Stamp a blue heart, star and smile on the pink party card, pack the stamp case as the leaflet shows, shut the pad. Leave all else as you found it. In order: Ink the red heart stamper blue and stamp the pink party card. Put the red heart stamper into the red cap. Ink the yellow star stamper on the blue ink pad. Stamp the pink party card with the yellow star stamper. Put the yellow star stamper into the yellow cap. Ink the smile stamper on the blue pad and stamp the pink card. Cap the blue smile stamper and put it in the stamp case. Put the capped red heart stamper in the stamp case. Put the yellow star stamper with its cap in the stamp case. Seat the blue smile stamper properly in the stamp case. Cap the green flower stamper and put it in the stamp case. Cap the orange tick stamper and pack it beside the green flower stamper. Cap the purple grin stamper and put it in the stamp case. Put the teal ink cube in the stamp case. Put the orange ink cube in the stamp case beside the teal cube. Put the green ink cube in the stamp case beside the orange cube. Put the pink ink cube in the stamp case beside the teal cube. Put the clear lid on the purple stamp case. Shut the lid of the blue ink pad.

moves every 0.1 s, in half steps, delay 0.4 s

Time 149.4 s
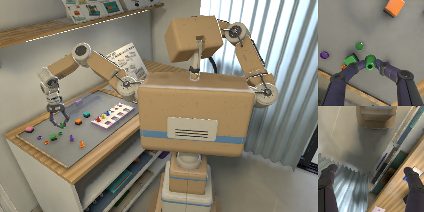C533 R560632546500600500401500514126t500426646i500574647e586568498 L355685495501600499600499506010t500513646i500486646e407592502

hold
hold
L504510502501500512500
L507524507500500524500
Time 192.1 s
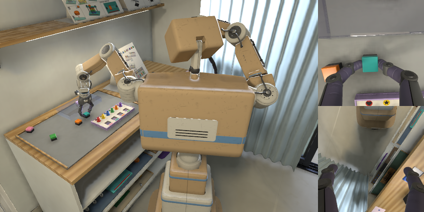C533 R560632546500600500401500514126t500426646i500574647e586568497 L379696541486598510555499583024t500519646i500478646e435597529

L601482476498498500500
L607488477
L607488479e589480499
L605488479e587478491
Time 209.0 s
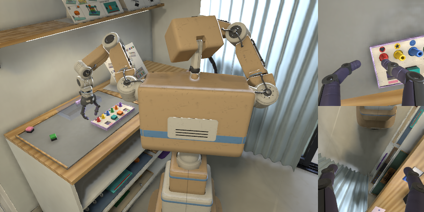C533 R560632546500600500401500514126t500426646i500574647e586568498 L391687514495600507570498572040t500529645i500472646e433585523

L412492435505512507500t500501500i500498500
L412492437505512507500
L418492439503512506500t500502500
L438494453504508504500
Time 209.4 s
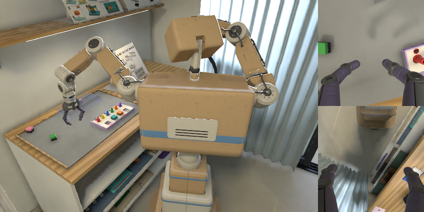C533 R560632546500600500401500514126t500426646i500574647e586568498 L369686499493599510577499564043t500530645i500470646e416588512

L459496470502506504500
L481496486
hold
hold
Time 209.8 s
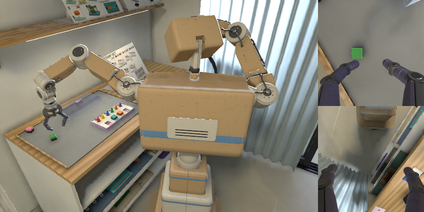C533 R560632546500600500401500514126t500426646i500574647e586568498 L351685487492599514582499557046t500532645i500469646e402593496

L502496498502500500500
hold
hold
L498514502
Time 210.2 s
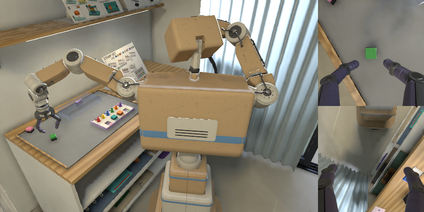C533 R560632546500600500401500514126t500426646i500574647e586568498 L348685485490599514583500556047t500532645i500469646e401594495

L495534508
L495546508
L495550506500502502500
L498540502
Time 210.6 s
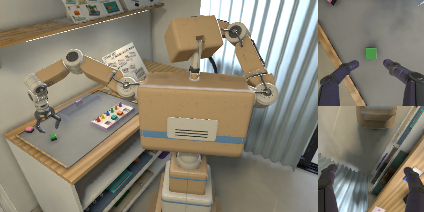C533 R560632546500600500401500514126t500426646i500574647e586568498 L348685485491598515583500556047t500532645i500469646e401595494

L502526500
hold
L502500496
hold
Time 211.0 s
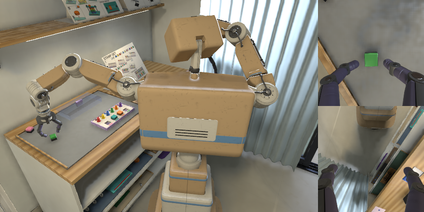C533 R560632546500600500401500514126t500426646i500574647e586568498 L347696487490598514583500555047t500532645i500469646e399600493

Lt500496500i500504500
hold
Li500504500
Lt500496500i500504500
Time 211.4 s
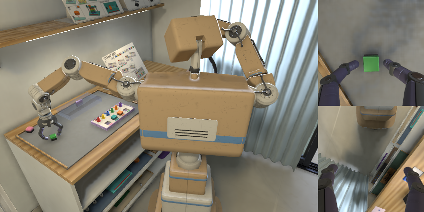C533 R560632546500600500401500514126t500426646i500574647e586568498 L347699487490598514583500555047t500532645i500469646e398601493

Li500504500
Lt500496500i500504500
Lt500496500i500504500
Li500504500
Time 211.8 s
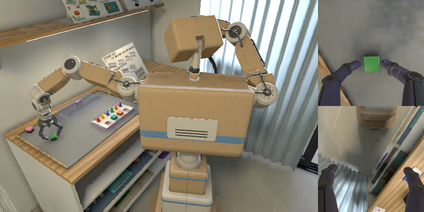C533 R560632546500600500401500514126t500426646i500574647e586568498 L347699487490598514583500555037t500527645i500474646e398601493

Lt500496500i500504500
Li500504500
Lt500499500i500504499
Lt500493498i500513496
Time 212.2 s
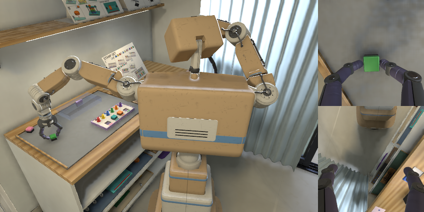C533 R560632546500600500401500514126t500426646i500574647e586568498 L347699487490598514583500555029t500523645i500478646e398601493

Lt500487495i500521492
Lt500484494i500523491
Lt500483494i500523491
hold
hold
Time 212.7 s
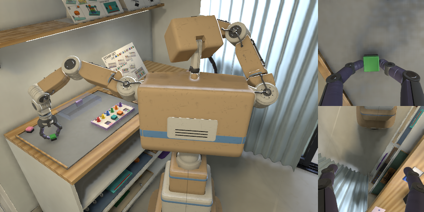C533 R560632546500600500401500514126t500426646i500574647e586568498 L347699487490598514583500555025t500522646i500480646e398601493

L502476498
L508456503
L528450517500508500500
L551454533500518498500e532462540
L570470547500526498500
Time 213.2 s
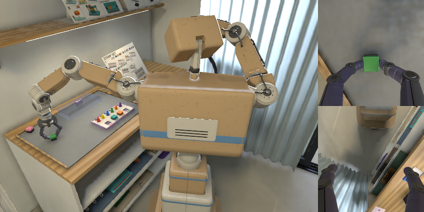C533 R560632546500600500401500514126t500426646i500574647e586568498 L347697487490598514583500555024t500521645i500480646e399600493

L581486555500528500500
L585492557500530500500
L586494559500532498500
L586494559500532498500
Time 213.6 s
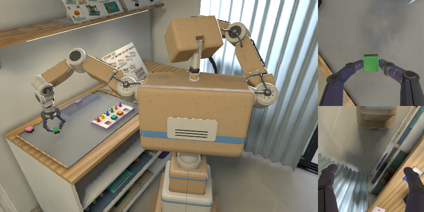C533 R560632546500600500401500514126t500426646i500574647e586568498 L359688496492598516590500543024t500521645i500480646e406593502

L588492559500530498500
L587492557500530498500
L585494557498530498500e566488539
L584494559500530498500
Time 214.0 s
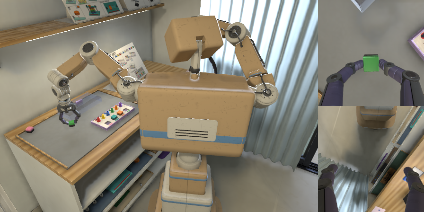C533 R560632546500600500401500514126t500426646i500574647e586568497 L375688507495598517597501524024t500521645i500480646e419590516

L586492559500530498500
L585492557500530498500
L585492557500532500500
L585492557500530500500
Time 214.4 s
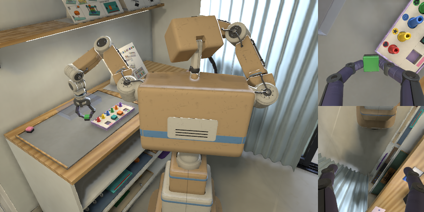C533 R560632546500600500401500514126t500426646i500574647e586568498 L394687521499598518600501501024t500521645i500480646e435587525

L585492557500530498500
L584492559500530498500
L584492559500530500500
L585494557500530500500e569498497
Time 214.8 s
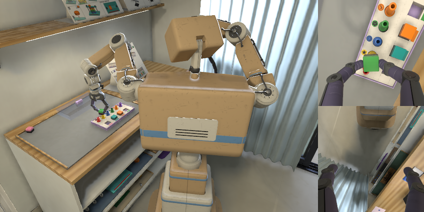C533 R560632546500600500401500514126t500426646i500574647e586568498 L412686534503599517598501478024t500521645i500480646e453586531

L577494552502528498500
L560492540502522498500
L541494528500514500500
L523496512500508500500
